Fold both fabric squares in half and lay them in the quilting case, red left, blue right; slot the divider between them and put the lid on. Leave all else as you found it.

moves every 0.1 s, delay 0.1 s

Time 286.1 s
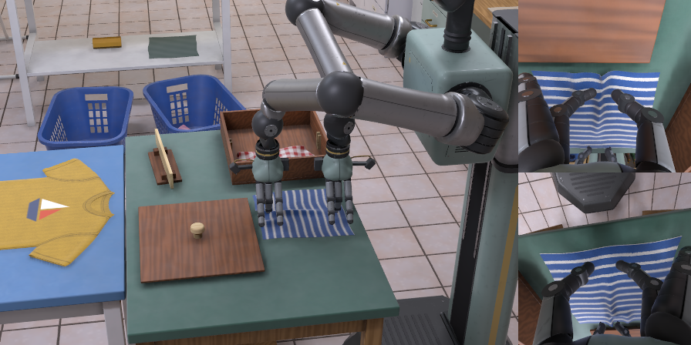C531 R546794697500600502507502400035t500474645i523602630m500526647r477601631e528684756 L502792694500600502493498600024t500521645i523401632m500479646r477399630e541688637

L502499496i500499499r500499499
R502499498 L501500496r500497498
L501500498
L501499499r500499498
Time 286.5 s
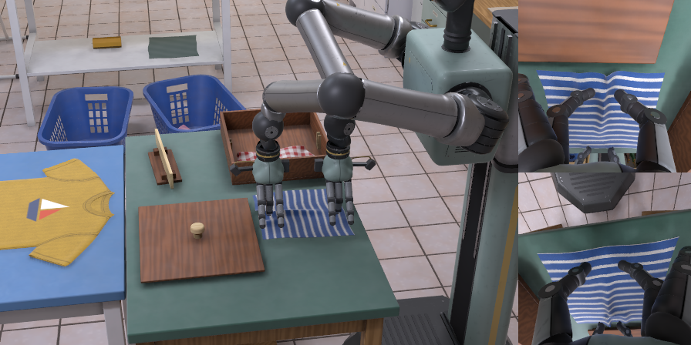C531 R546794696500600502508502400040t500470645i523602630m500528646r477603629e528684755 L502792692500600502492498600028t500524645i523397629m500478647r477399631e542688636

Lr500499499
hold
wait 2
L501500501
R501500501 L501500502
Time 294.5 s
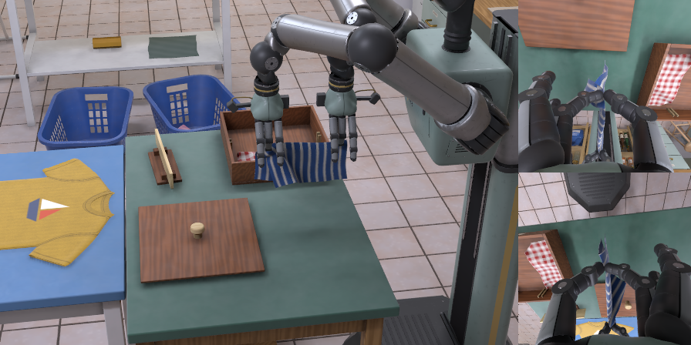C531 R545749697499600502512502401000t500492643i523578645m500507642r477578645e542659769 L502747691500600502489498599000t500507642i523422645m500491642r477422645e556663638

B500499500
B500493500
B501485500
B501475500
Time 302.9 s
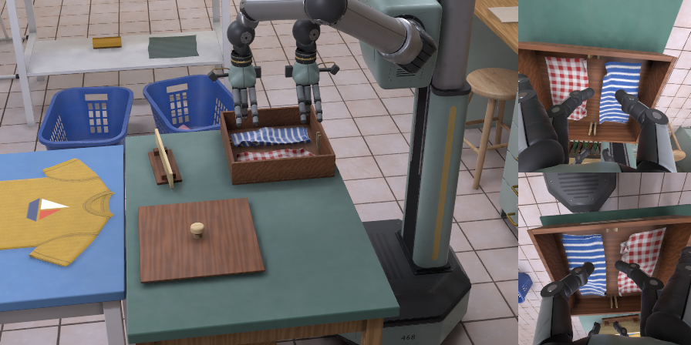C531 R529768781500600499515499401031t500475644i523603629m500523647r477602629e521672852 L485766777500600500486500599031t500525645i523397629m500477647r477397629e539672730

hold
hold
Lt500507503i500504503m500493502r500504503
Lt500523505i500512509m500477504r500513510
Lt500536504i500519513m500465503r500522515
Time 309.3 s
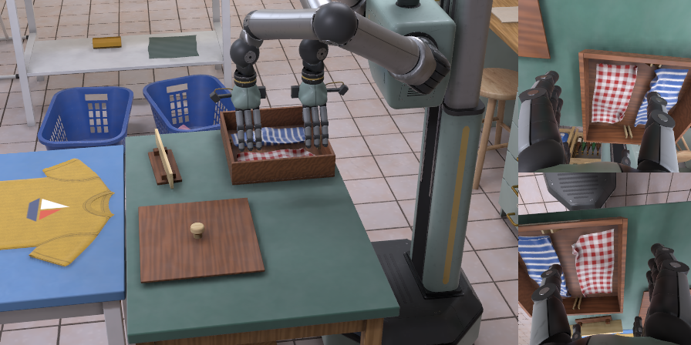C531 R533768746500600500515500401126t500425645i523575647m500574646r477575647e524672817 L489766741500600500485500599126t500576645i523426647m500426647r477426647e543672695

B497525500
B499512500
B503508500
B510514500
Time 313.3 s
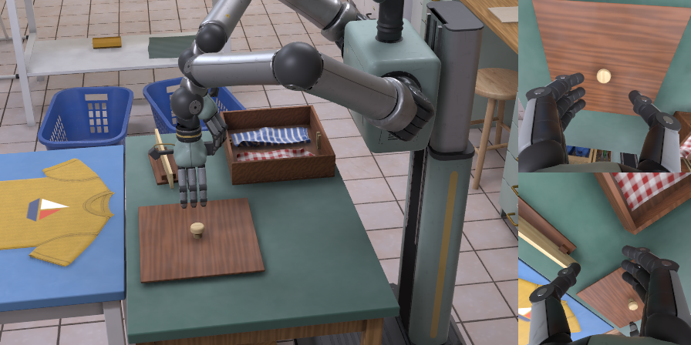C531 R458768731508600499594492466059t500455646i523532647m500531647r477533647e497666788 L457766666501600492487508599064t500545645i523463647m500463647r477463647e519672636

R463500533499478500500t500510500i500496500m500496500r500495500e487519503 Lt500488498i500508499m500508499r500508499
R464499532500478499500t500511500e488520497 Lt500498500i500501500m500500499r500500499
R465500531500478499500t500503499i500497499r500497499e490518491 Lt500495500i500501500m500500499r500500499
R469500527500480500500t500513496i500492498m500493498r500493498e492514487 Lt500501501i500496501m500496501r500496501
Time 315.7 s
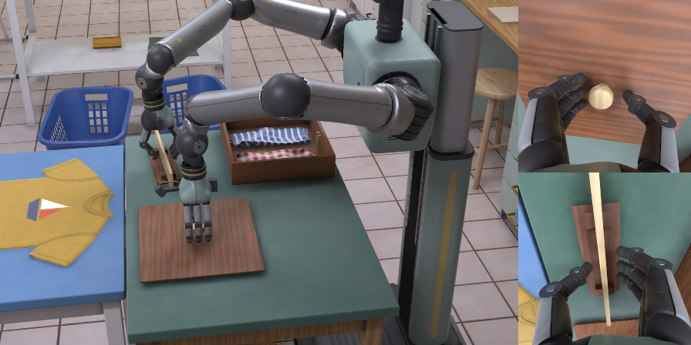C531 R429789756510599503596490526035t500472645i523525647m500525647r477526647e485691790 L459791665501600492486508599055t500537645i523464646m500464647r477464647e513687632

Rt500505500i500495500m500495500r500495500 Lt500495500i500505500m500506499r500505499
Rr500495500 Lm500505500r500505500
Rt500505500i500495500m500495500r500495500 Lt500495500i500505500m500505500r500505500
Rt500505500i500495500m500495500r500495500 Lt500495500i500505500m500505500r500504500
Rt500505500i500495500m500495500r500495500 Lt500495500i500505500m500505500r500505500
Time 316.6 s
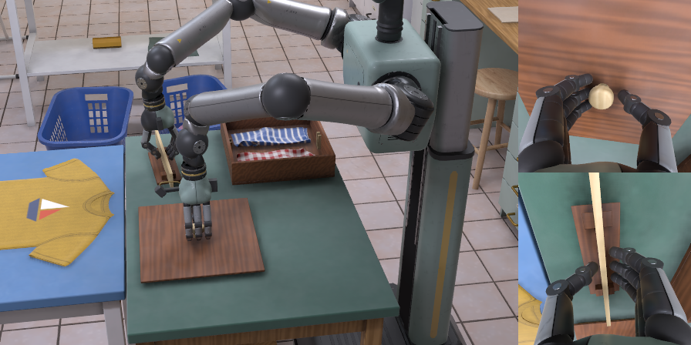C531 R429789756510599503596490526015t500482645i523515647m500515647r477515647e485691790 L459791665501600492486508599037t500529645i523475646m500474647r477475646e513687632

Rt500505500i500495500m500495500r500495500 Lt500495500i500505500r500504500
Rt500505500i500495500m500495500r500495500 Lt500495500i500505500r500504500
Rt500499500i500495500m500495500r500495500 Lt500495500i500505500r500504500
Rt500501499i500499499m500499499r500499499 Lt500495500i500505500r500504500
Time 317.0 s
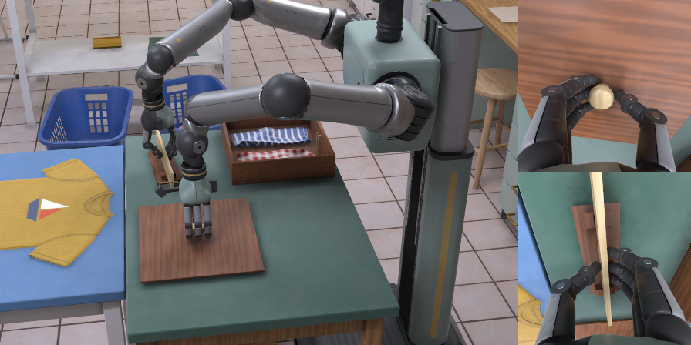C531 R429789756510599503596490526005t500487645i523510647m500510647r477510647e485691790 L459791665501600492486508599032t500523645i523481646m500473647r477480646e513687632

Rt500514494i500494497m500494497r500494497 Lt500495500i500505500r500504500
Rt500526486i500489494m500489494r500489494 Lt500495500i500505500r500504500
Rt500533480i500484492m500484492r500484492 Lt500495500i500505500r500504500
Rt500531481 Lt500501500i500505500r500505500
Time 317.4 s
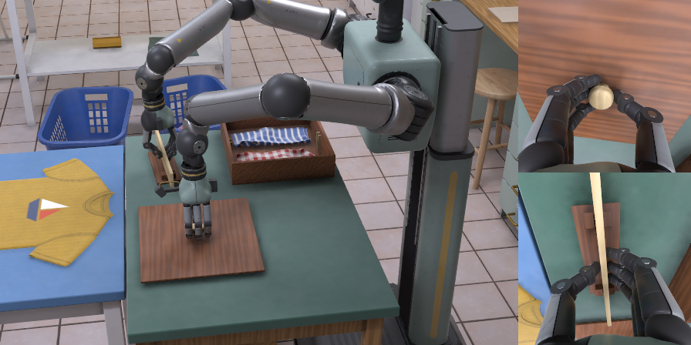C531 R429789756510599503596490526003t500488645i523508646m500508646r477508646e485691790 L458791665501600492486508599027t500518645i523486647m500473647r477484646e513687632

Ri500484492m500483492 Lt500501500i500505500
Rt500529482 Li500505500r500505500
Li500505500r500505500
Lr500505500
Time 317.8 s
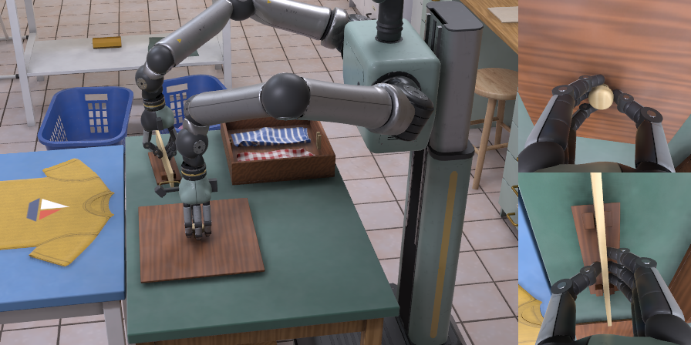C531 R429789756510599503596490526002t500489644i523508646m500508646r477508646e485691790 L459791665501600492486508599028t500519645i523491647m500473647r477489646e513687632

Lr500505500
Lt500493497i500504498m500504499r500502499
L501499501t500480491i500510495m500510497r500507496
Lt500476488i500513493m500513496r500510494
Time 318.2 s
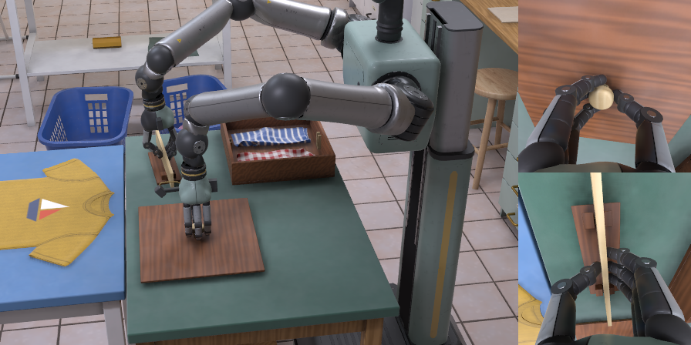C531 R429789756510599503596490526002t500489644i523508646m500508646r477508646e485691790 L458791665501600492486508599027t500518645i523494647m500474647r477494647e513687632

Lt500479490i500511495
Lt500483492m500515496r500507497
Lt500485493i500505498m500516495r500505498
hold
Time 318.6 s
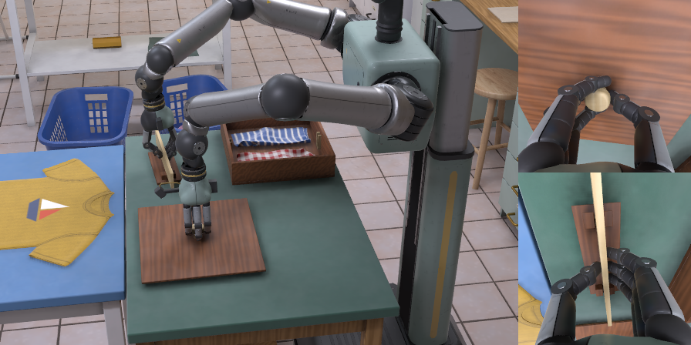C531 R429789756510599503596490526002t500489644i523508646m500508646r477508646e485691790 L459792665501600492486508599018t500510642i523500644m500475646r477499643e512687632

Li500506498m500517495
hold
hold
L501496500
L501495500
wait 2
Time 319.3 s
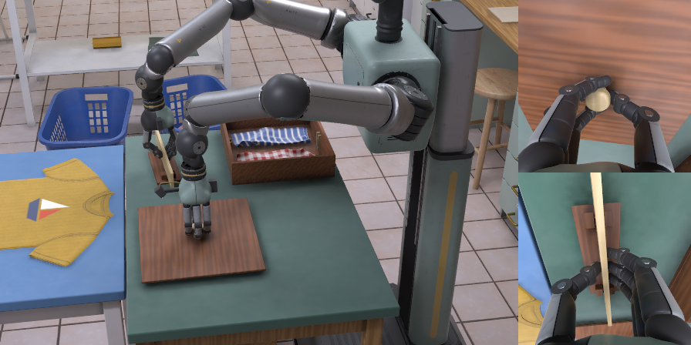C531 R429789756510599503596490526002t500489644i523508646m500508646r477508646e485691790 L458791665501600492486508599018t500511642i523500645m500475646r477499643e513687632

Lr500504499
hold
R502496501 L501493501
R502488501 L501486501
R502480501 L501478501
R502473501 L502469501t500483492i500506497m500519494r500505498
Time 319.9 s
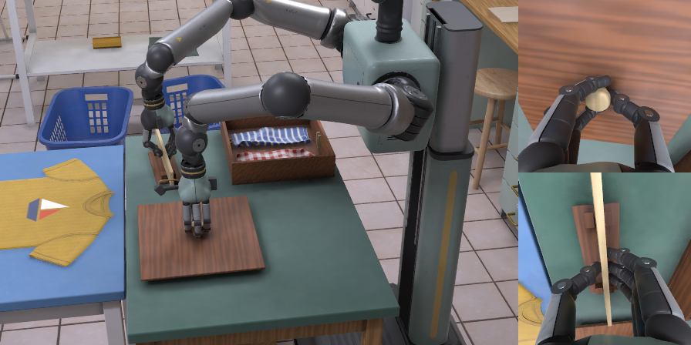C531 R429787756510599503596490526002t500489644i523508646m500508646r477508646e485690791 L458789665501600492486508599018t500511642i523500645m500475646r477499644e513685632

R501468501 L502463501t500480490i500508496m500520493r500506497
R501464501 L501460501t500477487i500509495m500522492r500508496
R502467500 L501464500t500476486i500510495m500523491
R502474500 L500470501m500524491r500508496
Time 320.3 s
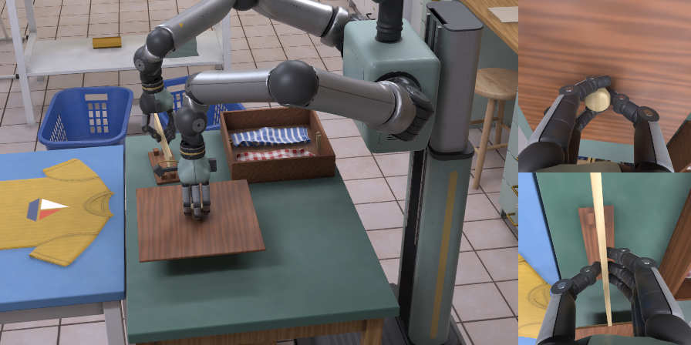C531 R429774756510599503596490526002t500489644i523508646m500508646r477508646e488683790 L459775665501600493486508599017t500510642i523501644m500475646r477499644e517679632

R502484501 L501481501
R501493501 L501491501
hold
hold
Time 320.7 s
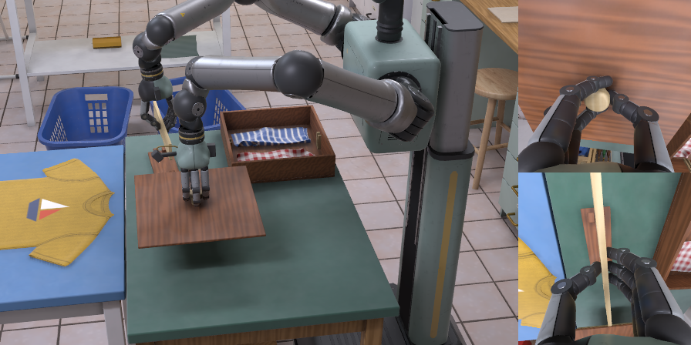C531 R429767756510599503596490526002t500489644i523508646m500508646r477508646e490679788 L459767665501600493486508599017t500509642i523502644m500475646r477500643e519675633

Lt500477487i500507497m500525491r500507497
hold
Li500505498m500525490
R503499501 L502499500i500502500m500526490
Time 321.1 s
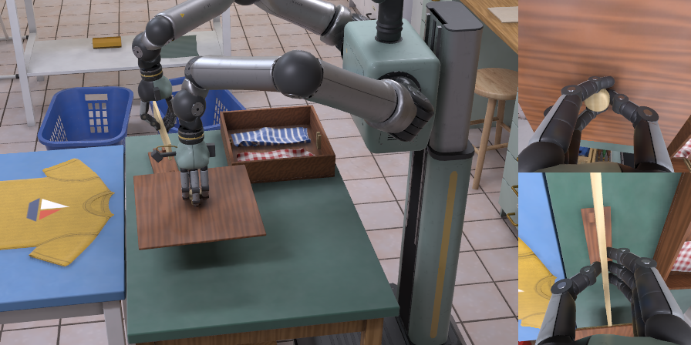C531 R429767756510599503596490526002t500489644i523508646m500508646r477508646e490679788 L458767665501600492486508599017t500509642i523505643m500474646r477500644e519675633

hold
hold
R502498501
Lm500527489r500507497
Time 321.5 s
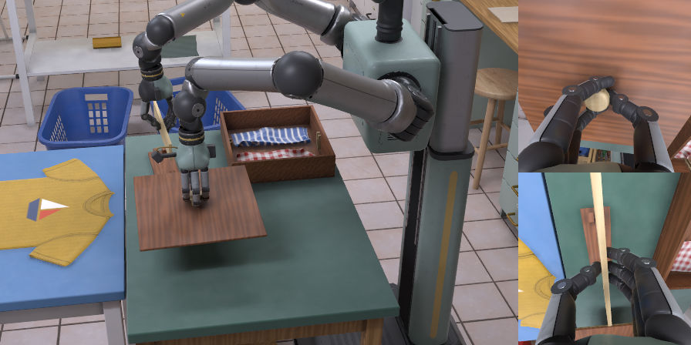C531 R430767756510599503596490526002t500489644i523508646m500508646r477508646e490679788 L459767665501600492486508599017t500509642i523505643m500474646r477500644e519675633

hold
B498495491
B493486475
B488476459
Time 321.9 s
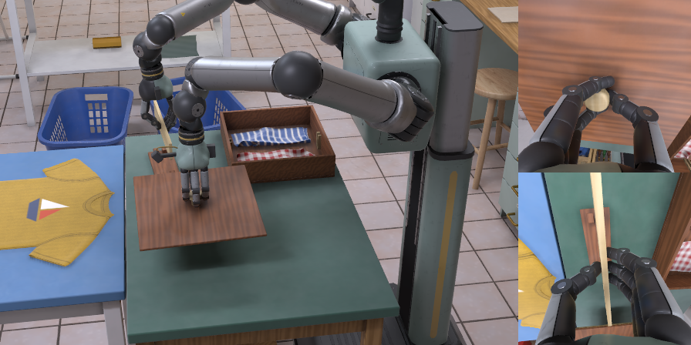C531 R430767757510599503596490525002t500489644i523508646m500508646r477508646e491679790 L458768666501600493487507599017t500509642i523505643m500474646r477501644e518675634

B484469446
B482466440
Lm500528488 B482466439
B484470446
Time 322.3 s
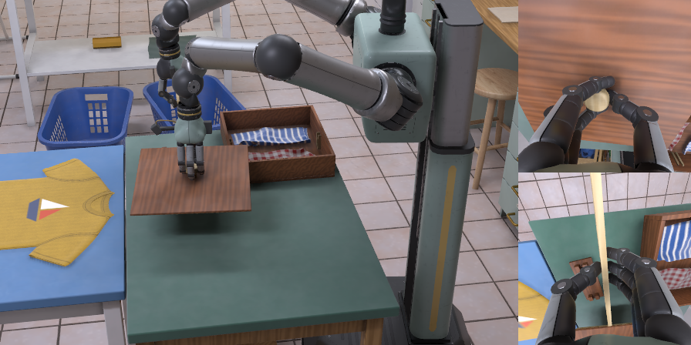C531 R441767796510599501599490510002t500489644i523508646m500508646r477508646e506679818 L455767702500600492502508600017t500509642i523505643m500474646r477501644e509675660

B488478459
Li500501500 B493487476
hold
hold
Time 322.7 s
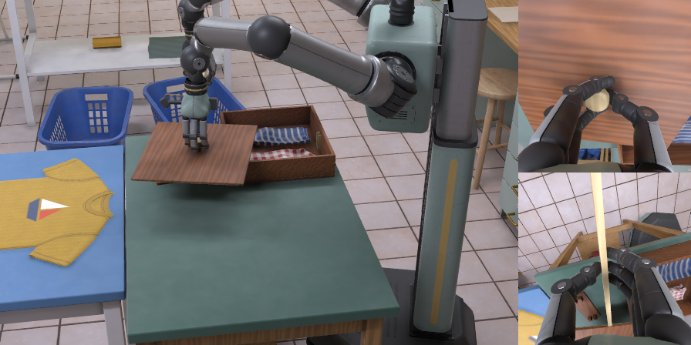C531 R454767826510599499599490497002t500489644i523508646m500508646r477508646e521679839 L456767731499600492515508599017t500509642i523505643m500474646r477501644e504675682

hold
Li500499500
hold
hold
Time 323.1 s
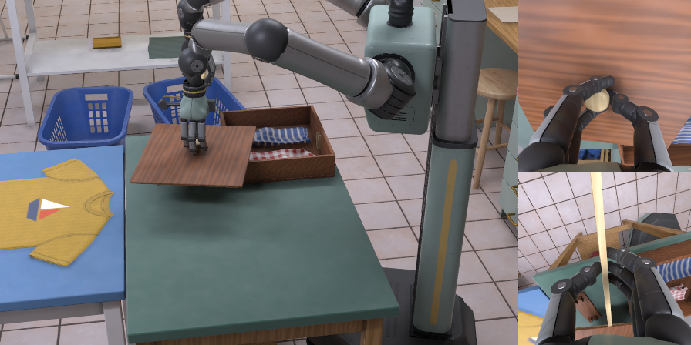C531 R453767824511599500599489497002t500489644i523508646m500508646r477508646e521679839 L455768729499600493515507599017t500509642i523505644m500474646r477501644e504675681

hold
Lm500529487
hold
hold
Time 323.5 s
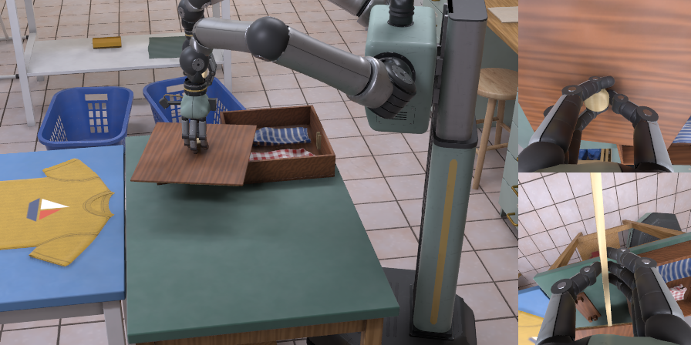C531 R454767825510599500599490497002t500489644i523508646m500508646r477508646e521679839 L456767730499600492515508599017t500509642i523504643m500474646r477501644e504675682

L500497490
L498497477
L496497463
R503499498500501500500 L495497455
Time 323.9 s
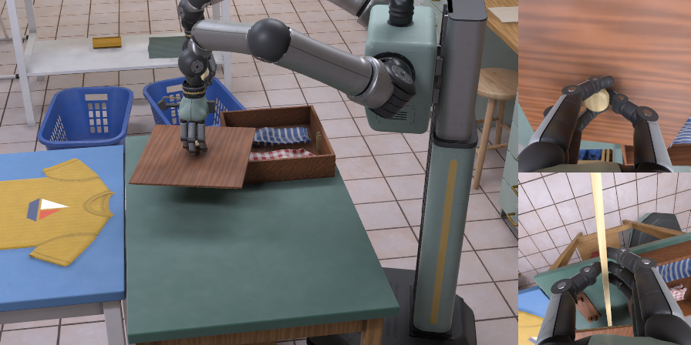C531 R454767825510599500599490497002t500489644i523508646m500508646r477508646e521679839 L455767725499600492515508599017t500509642i523504643m500474646r477501644e505675678

R510499492500506500500 L495497450
R518499486500512500500 L494497449
R527499478501518499500 L495497452
R534500472501523499500e507495514 L496497457499500500500t500478488i500499501m500530486r500506498e508502485
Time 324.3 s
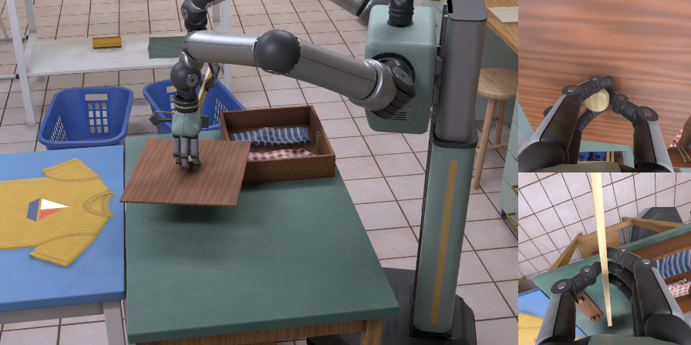C531 R457767821510599499599490488002t500489644i523508646m500508646r477508646e522678842 L452767703499600493515507599017t500509642i523504643m500474646r477501644e510677665

R538501469500526499500e508494514 L496496466e505500491
R538500467500527498500e508495511 L498497478e502501496
R538500467500527498500e505499509 L500497490e500501500
R539501467500527498500e502504510 L501497498e498500502
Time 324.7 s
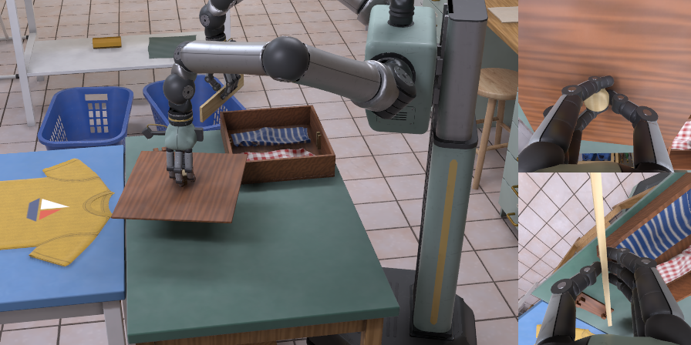C531 R472767807511599497587489452002t500489644i523508646m500508646r477508646e526675849 L449767688499600493515507599017t500508642i523504644m500474646r477500644e513678659

R539501467500527498500e501502507 L501496501e498500503
R539501467500528498500e501499502 Le498500503
R539500467500528498500e499503501
R539500466500527498500e496507500
